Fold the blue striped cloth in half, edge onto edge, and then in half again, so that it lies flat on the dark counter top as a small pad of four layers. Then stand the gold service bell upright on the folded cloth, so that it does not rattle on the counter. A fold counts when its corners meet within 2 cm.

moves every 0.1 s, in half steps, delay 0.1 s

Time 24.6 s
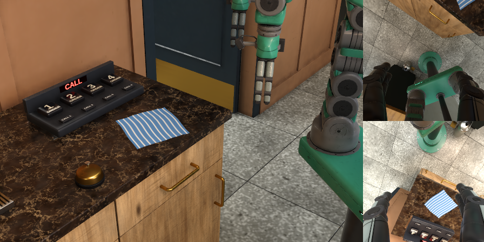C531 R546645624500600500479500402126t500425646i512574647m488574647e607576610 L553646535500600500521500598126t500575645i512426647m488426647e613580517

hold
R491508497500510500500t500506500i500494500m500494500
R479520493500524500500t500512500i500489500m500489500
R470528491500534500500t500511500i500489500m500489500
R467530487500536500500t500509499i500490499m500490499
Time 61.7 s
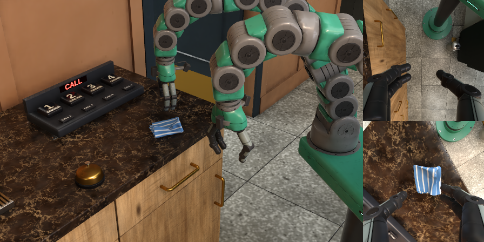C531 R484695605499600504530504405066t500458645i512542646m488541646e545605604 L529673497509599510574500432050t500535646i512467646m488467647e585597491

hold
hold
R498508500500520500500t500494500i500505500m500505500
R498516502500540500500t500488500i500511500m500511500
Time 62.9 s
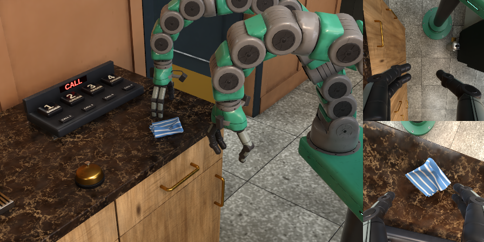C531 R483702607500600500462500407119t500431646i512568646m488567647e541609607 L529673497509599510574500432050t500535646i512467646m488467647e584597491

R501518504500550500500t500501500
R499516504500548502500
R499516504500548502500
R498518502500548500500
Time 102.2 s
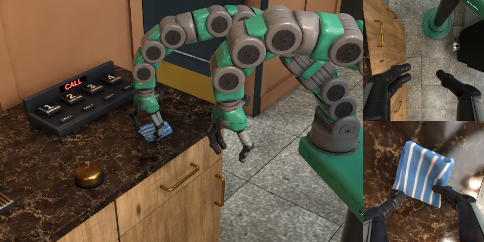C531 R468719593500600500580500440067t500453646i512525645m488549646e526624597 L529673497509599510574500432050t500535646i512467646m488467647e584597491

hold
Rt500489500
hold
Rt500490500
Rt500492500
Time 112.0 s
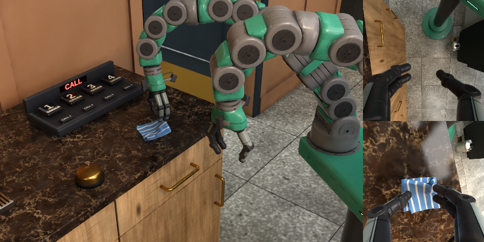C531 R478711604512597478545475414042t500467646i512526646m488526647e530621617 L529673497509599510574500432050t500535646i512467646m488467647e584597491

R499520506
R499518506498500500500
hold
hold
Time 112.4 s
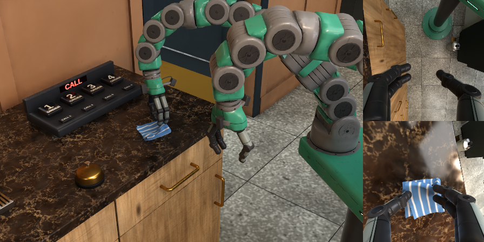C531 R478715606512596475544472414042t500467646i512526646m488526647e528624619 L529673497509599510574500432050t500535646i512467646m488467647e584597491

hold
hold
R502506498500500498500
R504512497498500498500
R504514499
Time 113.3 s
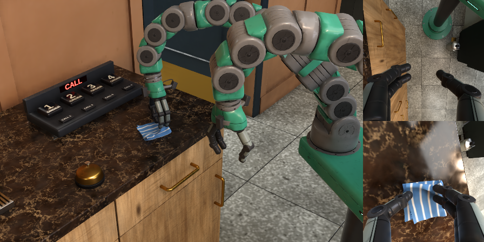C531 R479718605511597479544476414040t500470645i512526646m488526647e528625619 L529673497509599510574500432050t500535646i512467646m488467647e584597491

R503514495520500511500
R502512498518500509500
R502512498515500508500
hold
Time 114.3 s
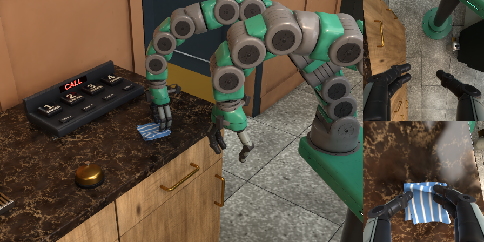C531 R479719605502600496546496411041t500471645i512529647m488529647e533619609 L529673497509599510574500432050t500535646i512467646m488467647e584597491

Ri500514500m500515500
Ri500510499
hold
hold
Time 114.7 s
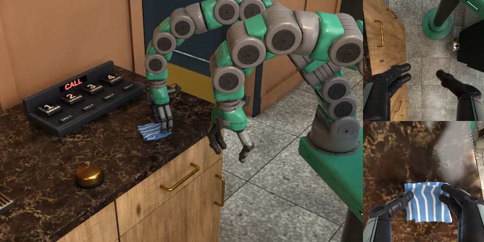C531 R479719605502600496546496411054t500472644i512545647m488540647e533619609 L529673497509599510574500432050t500535646i512467646m488467647e584597491

hold
hold
R500502500487500494500
R498496502478500487500
R496484503482500491500
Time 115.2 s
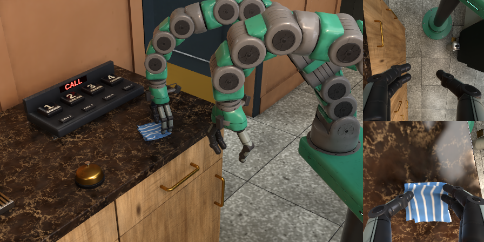C531 R479719605504600493546492411059t500471645i512547646m488546647e532620611 L529673497509599510574500432050t500535646i512467646m488467647e584597491

R494472501
R482460499500500502500
R469456497507500503500
R457464497511500504500
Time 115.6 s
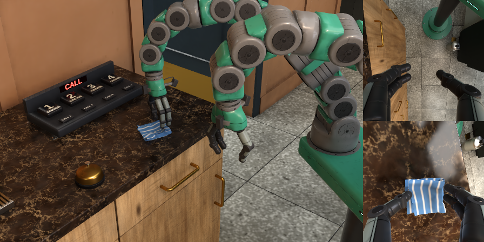C531 R477713605507599486546485412064t500468646i512549646m488549647e531620614 L529673497509599510574500432050t500535646i512467646m488467647e584597491

R445474497513500508500
R441480496516500510500
R442480495516500510500
R465490496511500504500
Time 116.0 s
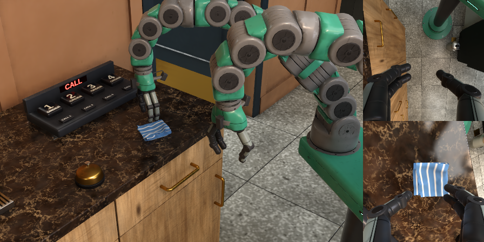C531 R466706604502600495546495411064t500468646i512549646m488549647e525621606 L529673497509599510574500432050t500535646i512467646m488467647e584597491

hold
hold
hold
Ri500509500m500492499
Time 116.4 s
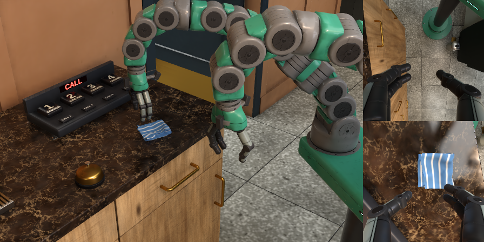C531 R462705604501600500546500411064t500468646i512549646m488549647e523622603 L529673497509599510574500432050t500535646i512467646m488467647e584597491

Ri500506501
Ri500505501
Ri500504501m500498500
Ri500505501
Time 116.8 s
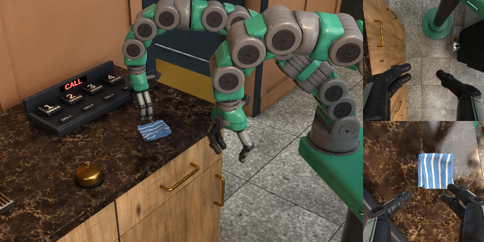C531 R462705604500600500546500411065t500468646i512558648m488541646e523622603 L529673497509599510574500432050t500535646i512467646m488467647e584597491

Ri500505500
Ri500506500
Ri500506500
Ri500505500
Ri500505499
Ri500506499
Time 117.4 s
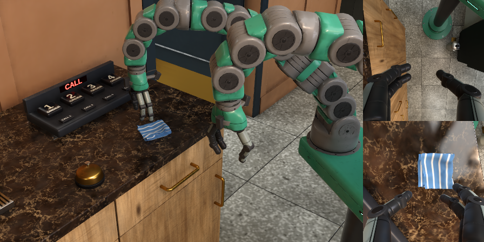C531 R462705604500600500546500411069t500468646i512567648m488541646e523622603 L529673497509599510574500432050t500535646i512467646m488467647e584597491

hold
R500500502 L494502503500502502500t500502500i500497500m500497500
R495502509498500502500 L462510514496510511500t500508500i500491500m500491500
R488504516499500504500 L426518528493520519500t500513500i500486500m500486500
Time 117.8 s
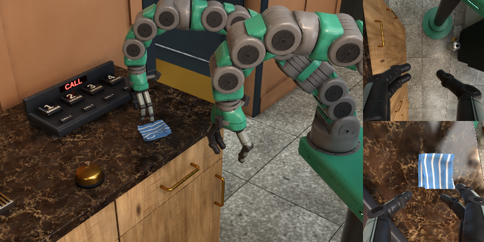C531 R461705604500600500546500411072t500468646i512572647m488541646e523622603 L527674497508599510573501431053t500536646i512466646m488466647e584597491

R487506518499500504500 L407524538492524524500t500517500i500483500m500483500
R488506516 L405526538490526526500t500518500i500482500m500482500
R489504518498500502500 L403526538490526528500t500518500i500482500m500482500
R487504518499500504500 L407524538491526530500t500515500i500485500m500484500
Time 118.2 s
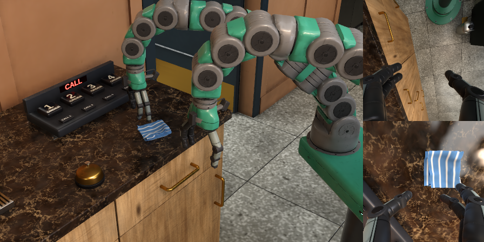C531 R459706608498600499546500411072t500468646i512572647m488541646e522623606 L507679505493600503558507419093t500556646i512445647m488446647e576602499

R487506518499500504500 L405526538491526530500t500508500
R489506518499500504500 L407528538490526528500t500505499m500496499
R489506518497500505500 L405528538490528528500
R489506518 L405524536491528530500t500501500
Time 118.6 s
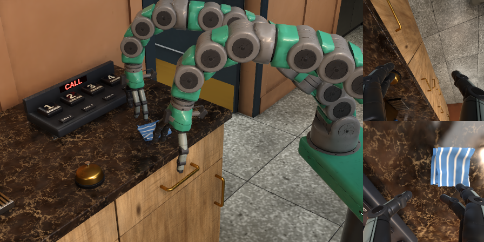C531 R456707612495600497546500411072t500468646i512572647m488541646e521625609 L487684513475597500540510409117t500567646i512434647m488433647e568608507

R487506518498500502500 L407526536491526530500
R486506516499500504500 L405526536491526530500
R486506516499500504500 L405524536491526530500
R487506518499500504500 L407524536491526530500
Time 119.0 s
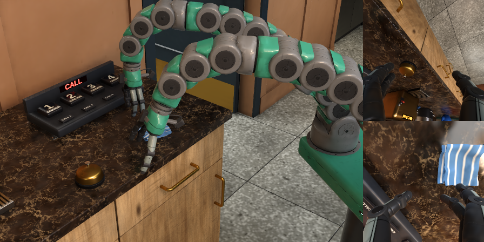C531 R453708616492600496546500411072t500468646i512572647m488541646e520627612 L466689521457590500520510402117t500568646i512434647m488433646e560617513

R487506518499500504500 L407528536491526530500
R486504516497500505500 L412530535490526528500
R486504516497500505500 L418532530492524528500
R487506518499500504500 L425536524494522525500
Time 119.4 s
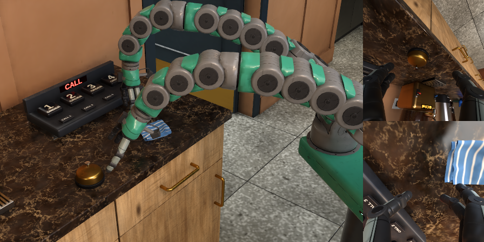C531 R450709619490599494546500411072t500468646i512572647m488541646e519628615 L446695528442581504500505400117t500568646i512434647m488433646e551629517

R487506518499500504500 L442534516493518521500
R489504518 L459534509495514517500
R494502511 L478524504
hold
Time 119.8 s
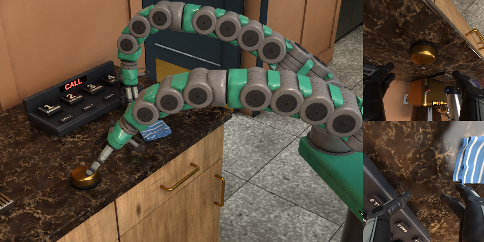C531 R448710623488599493546500411072t500468646i512572647m488541646e518631618 L435702531433574508488500401117t500568646i512434647m488433646e544640517

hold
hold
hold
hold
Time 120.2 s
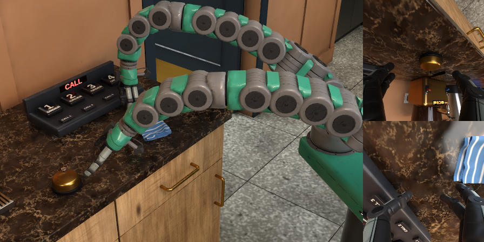C531 R448710623487599493546500411072t500468646i512572647m488541646e518631618 L435702531432573509487500401117t500568646i512434647m488433646e544640517

hold
L483512493501500506500t500498500i500501500m500503500
L463522486502498510500t500497500
L456526481502498510500t500489502i500508502m500508502e476550500
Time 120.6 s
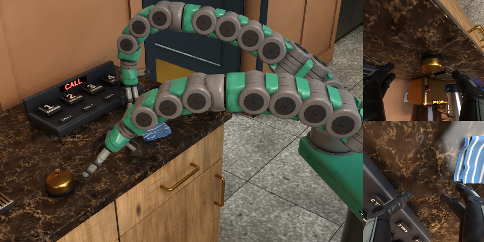C531 R448710623487599493546500411072t500468646i512572647m488541646e518631618 L432703530430571509488500401115t500567646i512434647m488435647e543642517

L455526483500498512500t500499500i500501500m500501500e478550502
L457532483500496512500t500494501i500505501m500507501
R500500500 L454526479500496514500t500503499i500499499m500498499
L455526485500498512500t500498500i500502500m500502500
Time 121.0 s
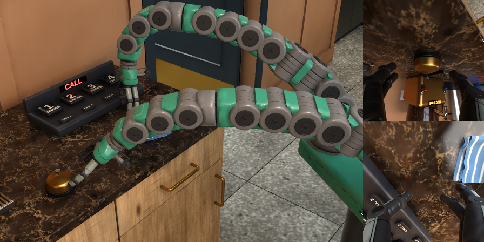C531 R448710623487599493546500411072t500468646i512572647m488541646e518631618 L422708526425566508490500401104t500561647i512438648m488441647e538652516

L458532491501498508500t500504499i500498499m500496499
L463524496501498506500
L467526497
L469518499
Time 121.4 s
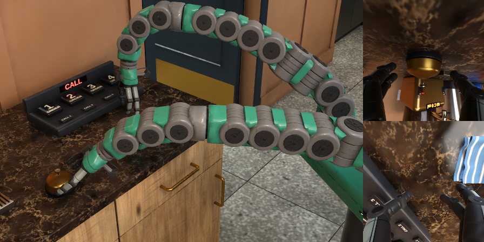C531 R448710623487599493546500411072t500468646i512572647m488541646e518631618 L414714525422562507491500400109t500564646i512437647m488438647e532665516

L478520502
L486510502
hold
hold
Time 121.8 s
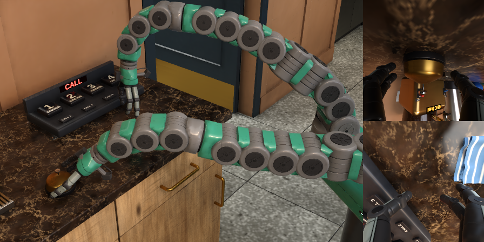C531 R448710623487599493546500411072t500468646i512572647m488541646e518631618 L410716525422562507491500400110t500564646i512437647m488437646e527680516

hold
hold
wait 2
L500502500
hold
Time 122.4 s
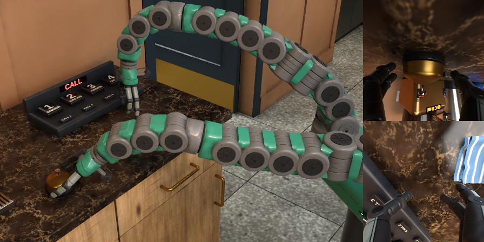C531 R448710623487599493546500411072t500468646i512572647m488541646e518631618 L410716525422562507491500400110t500564646i512437647m488437646e527681516

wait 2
Lt500494500i500504500m500506500
hold
Li500504500m500506500
Li500504500m500506500
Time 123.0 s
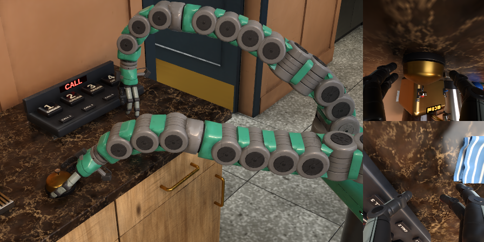C531 R448710623487599493546500411072t500468646i512572647m488541646e518631618 L410717525422562507491500400103t500560646i512440647m488441646e527680516

Li500504500m500506500
Lt500498500i500505500m500506500
Lt500497500i500505500m500506501
Lt500497500i500505500m500506501
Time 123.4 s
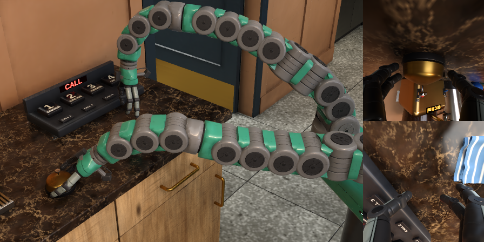C531 R448710623487599493546500411072t500468646i512572647m488541646e518631618 L410717525422562507491500400095t500558646i512444647m488448646e527680516

Lt500496500i500505500m500505500
Lt500496500i500505500m500504500
Lt500496500i500505500m500504500
Lt500496500i500505500m500505500
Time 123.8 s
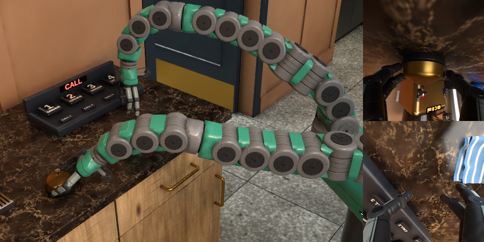C531 R448710623487599493546500411072t500468646i512572647m488541646e518631618 L410717525422562507491500400085t500554646i512450647m488454647e527680516

Lt500496500i500499500
Lt500496500i500499500m500505500
Lt500496500m500500499
Lt500496500
Lt500495500i500505500m500505500
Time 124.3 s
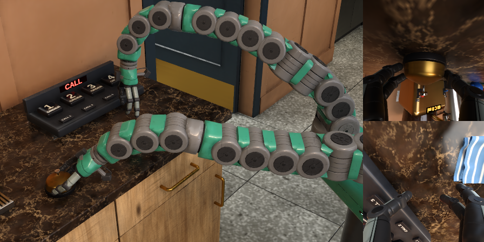C531 R448710623487599493546500411072t500468646i512572647m488541646e518631618 L410717525422562507491500400077t500548646i512451647m488457646e527680516

Lt500489499i500510500m500511499
Lt500484499i500514500m500516499
Lm500514499
Lt500482498i500514499m500515498
Li500513499
hold
Lt500482498
hold
L502492500
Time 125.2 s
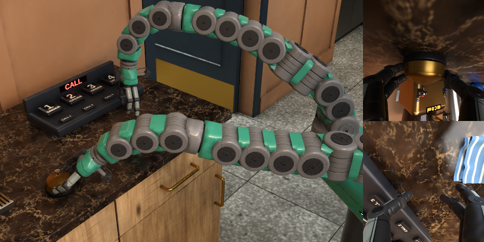C531 R448710623487599493546500411072t500468646i512572647m488541646e518631618 L410716525422562507491500400072t500546646i512455647m488460646e527680516

L506476499
L516460499
L529454501498502500500t500482498i500515499m500514499e532412511
L539462504t500484497i500517498m500512499e537426516
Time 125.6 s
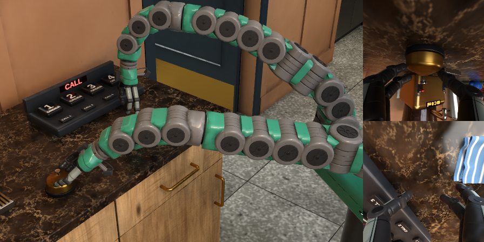C531 R448710623487599493546500411072t500468646i512572647m488541646e518631618 L412711525421561508491500400049t500533644i512463646m488471645e529672516

L542466509500504498500t500487497i500514498m500512498e539444518
R500500500500500502500 L547476525500506498500t500502502i500500501m500498502e541446518
L531490525t500501503i500501502m500500503e527466514
L512496512t500501503i500502502m500500503e510490509
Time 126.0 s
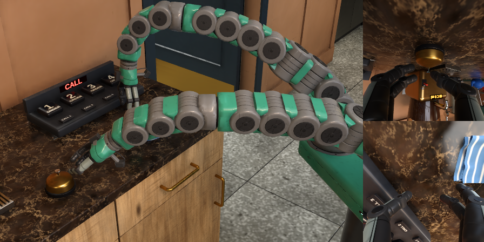C531 R448710623487599493546500411072t500468646i512572647m488541646e518631618 L421705528421561511487500401031t500524644i512474646m488478645e538657519

Lt500497501m500504501
R500500500 Lt500496500i500505500m500506500
R500500500 L500500500t500495500i500506500m500506500
Lt500495500i500506500m500506500
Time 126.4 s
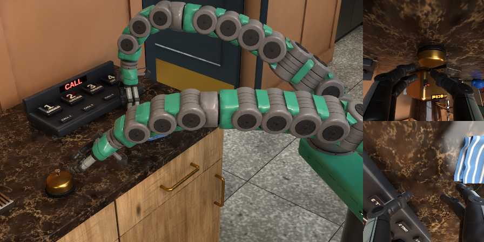C531 R448710623487599493546500411072t500468646i512572647m488541646e518630618 L422705529422562510487500401024t500521645i512478647m488482647e539656520

Lt500495500i500505500m500506500
Lt500502500i500501500m500497500
Lt500509500i500493500m500489499
Lt500514500i500487500m500483499
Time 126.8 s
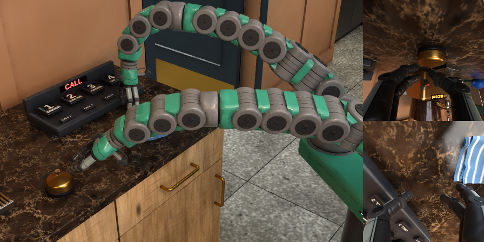C531 R448710623487599493546500411072t500468646i512572647m488541646e518631618 L422705529422562510487500401018t500518645i512482647m488485647e539656520

Lt500517500i500483500m500481500
Lt500518500i500482500m500481500
Lt500518500i500482500m500481500
Lt500518500i500481500m500481500
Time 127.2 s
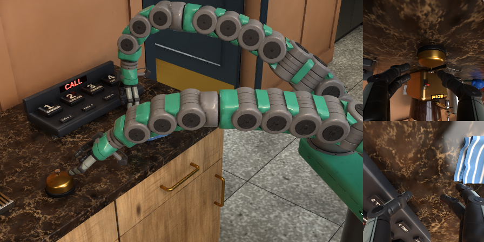C531 R448710623487599493546500411072t500468646i512572647m488541646e518631618 L422705529422562510487500401059t500539646i512463647m488463647e539656520

Lt500518500i500481500m500481500
Lt500517500i500482500m500482500
Li500488499
Lt500507499
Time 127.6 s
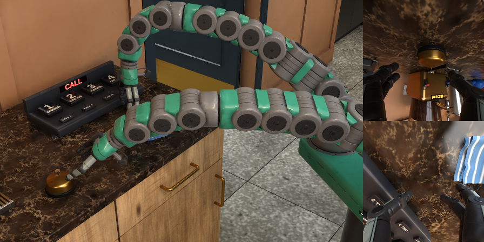C531 R448710623487599493546500411072t500468646i512572647m488541646e518631618 L422705529422562510487500401104t500561646i512440648m488440647e539656520

hold
Lt500502500
Lt500501500
hold
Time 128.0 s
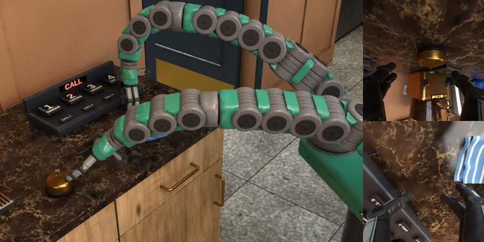C531 R448710623487599493546500411072t500468646i512572647m488541646e518631618 L422705529422562510487500401112t500565645i512437647m488437647e539656520

hold
L492518489500498498500t500497500i500502500m500501500
L484534478499496496500t500497501
L478540477499494496500t500491502i500506502m500505501
L473536482499494496500t500499500i500501500m500499500
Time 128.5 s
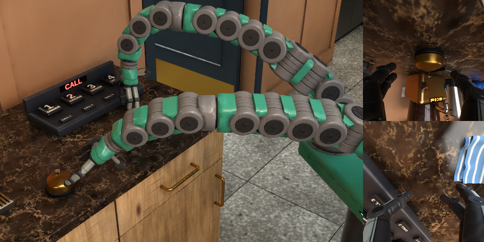C531 R448710623487599493546500411072t500468646i512572647m488541646e518630618 L420709526423563509488500401109t500563646i512438647m488437647e537660520

L472534490t500495501i500505501m500504501
L471522499500500502500t500503499i500499499m500500499
L472516501t500499500i500501500m500502500e473560486
L478520502t500503499i500497499m500499499e476548480
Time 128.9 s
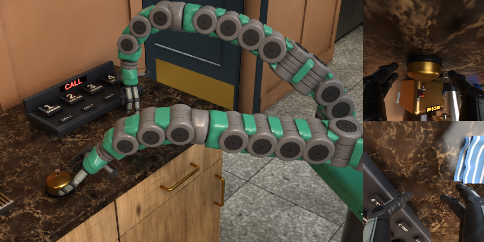C531 R448710623487599493546500411072t500468646i512572647m488541646e518630618 L414715524424565507491500400101t500559647i512442647m488440648e531675519

L488510502
hold
hold
R500500500 L498500498
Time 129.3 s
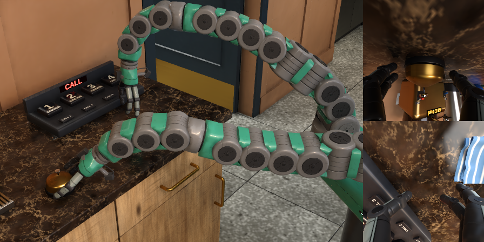C531 R448710624487599493546500411072t500468646i512572647m488541646e518630618 L412717525424564507491500400105t500562646i512439646m488440647e528681517

L498500500
R500500500
Lt500496500i500503500m500503500
Lt500494500i500506500m500505500
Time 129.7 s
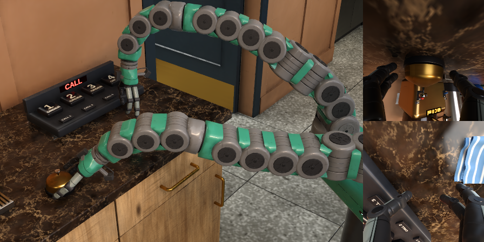C531 R448710623487599493546500411072t500468646i512572647m488541646e518630618 L411717525424564507491500400106t500562646i512439646m488439647e527681517

Lm500505500
Li500506500m500505500
Li500506500m500505500
Lt500499500i500506500m500505500
